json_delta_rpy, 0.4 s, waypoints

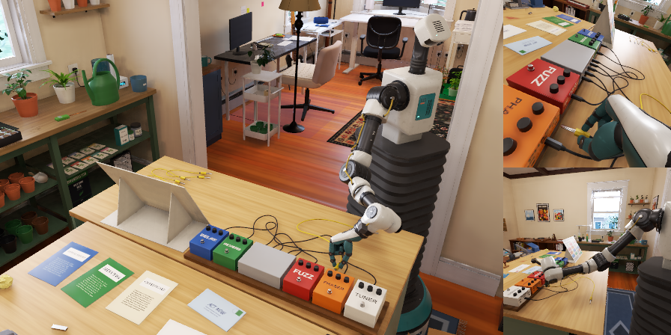R 379 -611 52, 25 -25 -94, -83 -55 -7, 1, tips 16 35 124, 16 57 125, 7 45 62, -10 43 56, -22 42 51. Base. Camera 1287 -1359 1051, -80 37 -48, 42 91 0

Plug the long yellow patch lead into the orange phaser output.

{"arm": {"position": {"x": -0.5, "y": -0.8, "z": 0.2}, "grip": 0.00, "thumb": {"thumb_x": 1.9, "thumb_y": 14.8, "thumb_z": -5.0}, "index": {"index_x": 3.0, "index_y": -15.2, "index_z": -6.1}, "ring": {"ring_x": -0.2, "ring_y": -0.5, "ring_z": -0.2}, "little": {"little_x": 0.6, "little_y": -0.4, "little_z": 0.3}}, "base": {"forward": 0.1, "left": 0.1, "turn_left": 0.0}}
